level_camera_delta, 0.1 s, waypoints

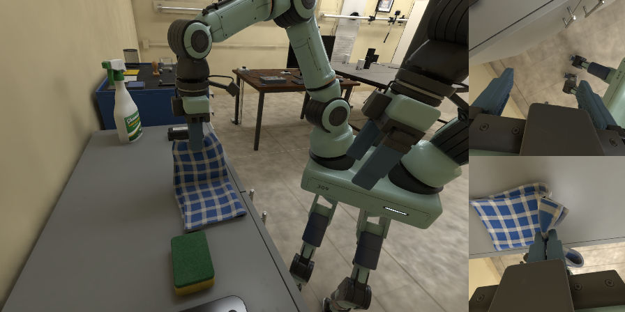R -82 257 466, 0 100 0, -35 0 94, 7. L 225 200 310, -26 97 3, 35 7 94, 94. Camera 382, 2 53 85, 100 -4 0

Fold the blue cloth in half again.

R524523439512500504497 L499500500
